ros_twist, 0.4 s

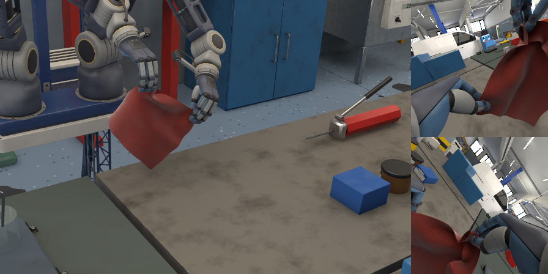R 690 35 1162, 30 -2 -95, 95 7 30, 0, tips 14 37 102, 18 47 105, 4 45 104, -10 41 102. L 690 163 1054, 9 -55 -83, -99 6 -15, 0, tips 12 -32 106, 15 -41 105, 5 -40 106, -10 -38 102. Camera 1868 -621 1720, -73 51 -45, 55 83 5

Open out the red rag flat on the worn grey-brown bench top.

right_twist: {linear: {x: -0.085, y: 0.000, z: -0.042}, angular: {x: -0.21, y: -0.02, z: 0.66}}
right_gripper: {position: 0.000}
right_thumb: {thumb_x: 0.000, thumb_y: 0.000, thumb_z: 0.000}
right_index: {index_x: 0.000, index_y: 0.000, index_z: 0.000}
right_middle: {middle_x: 0.000, middle_y: 0.000, middle_z: 0.000}
right_ring: {ring_x: 0.000, ring_y: 0.000, ring_z: 0.000}
left_twist: {linear: {x: -0.090, y: 0.065, z: 0.053}, angular: {x: 0.39, y: -0.16, z: -0.07}}
left_gripper: {position: 0.000}
left_thumb: {thumb_x: 0.000, thumb_y: 0.000, thumb_z: 0.000}
left_index: {index_x: 0.000, index_y: 0.000, index_z: 0.000}
left_middle: {middle_x: 0.000, middle_y: 0.000, middle_z: 0.000}
left_ring: {ring_x: 0.000, ring_y: 0.000, ring_z: 0.000}
